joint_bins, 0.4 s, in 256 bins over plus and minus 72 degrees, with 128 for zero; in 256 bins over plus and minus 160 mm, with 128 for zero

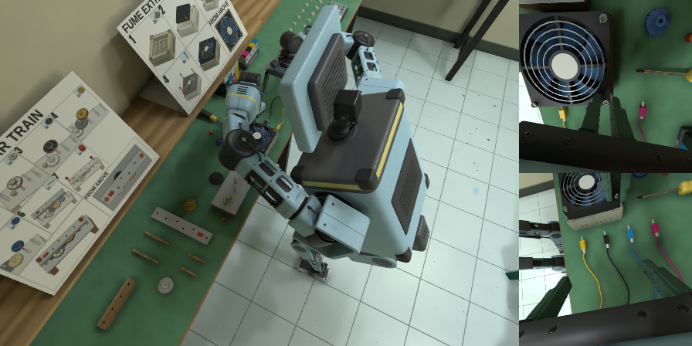R joints 109 71 -62 116 112 -82 -44, 451 -264 904, 1 50 -86, 100 0 1, 110. L joints 141 -8 -103 71 112 -81 150, 499 -113 877, 0 0 -100, 97 -26 0, 15. Torso joints 297. Base. Camera 119 595 1892, 21 -43 -88, -90 -43 0

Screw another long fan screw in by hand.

128 128 128 128 128 128 128 255 128 128 128 128 128 128 139 35 128 128 128 128
